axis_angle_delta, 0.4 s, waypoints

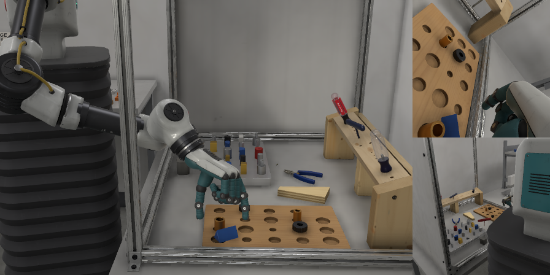R 343 -576 856, -3 -31 -95, 90 -43 11, 54, tips 15 -1 125, 15 94 126, 6 43 74, -9 40 66, -21 39 59. Base. Camera 123 -1431 1315, 20 93 -32, 98 -22 -1

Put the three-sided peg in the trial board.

position: 0.6 0.4 0.0; rotation: -0.32 0.18 0.93 26.5; gripper: 5.4; thumb: 0.0 0.0 0.0; index: 0.0 0.0 0.0; middle: 0.0 0.0 0.0; ring: 0.0 0.0 0.0; little: 0.0 0.0 -0.1
base: 0.0 0.0 0.0
